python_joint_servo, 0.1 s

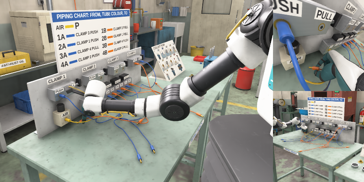R joints 32 20 54 -17 -63 87, 569 -510 35, 29 3 -96, 11 -99 0, 1, tips 15 35 124, 16 56 125, 7 45 63, -10 43 56, -22 42 51. Torso joints 389. Base. Camera 329 335 528, 0 -92 -38, -100 0 1
arm.servo_j([0.553, 0.344, 0.950, -0.305, -1.104, 1.524])
arm.gripper.move(0.001)
arm.move_thumb(0.015, 0.035, 0.124)
arm.move_index(0.016, 0.056, 0.125)
arm.move_middle(0.007, 0.045, 0.063)
arm.move_ring(-0.010, 0.043, 0.056)
arm.move_little(-0.022, 0.042, 0.051)
torso.move(0.389)
base.move(0.000, 0.000, 0.000)

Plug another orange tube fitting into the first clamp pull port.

arm.servo_j([0.525, 0.358, 1.000, -0.292, -1.107, 1.578])
arm.gripper.move(0.000)
arm.move_thumb(0.017, 0.049, 0.119)
arm.move_index(0.018, 0.044, 0.121)
arm.move_ring(-0.010, 0.044, 0.056)
